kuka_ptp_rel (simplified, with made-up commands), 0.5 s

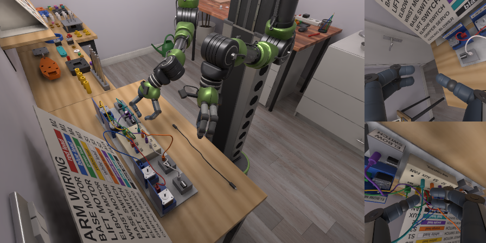R joints -43 -7 91 -55 -65 -54, 473 14 909, 51 31 -80, -59 80 -7, 18, tips 0 -18 129, 12 16 130, -12 17 131. L joints 7 -17 129 -2 -97 45, 444 333 1067, 57 55 -61, -29 -56 -77, 37, tips 0 27 129, 12 -26 131, -12 -27 130. Torso joints 795. Base. Camera 721 608 1502, -43 -57 -70, -81 59 2

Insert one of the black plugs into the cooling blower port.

R: PTP_REL {A1 -6.96, A2 1.88, A3 1.82, A4 4.48, A5 -4.89, A6 -32.60}
R: GRIP(17.9)
L: PTP_REL {A1 -0.04, A2 -0.05, A3 0.06, A4 -0.02, A5 0.00, A6 0.03}
L: GRIP(36.6)
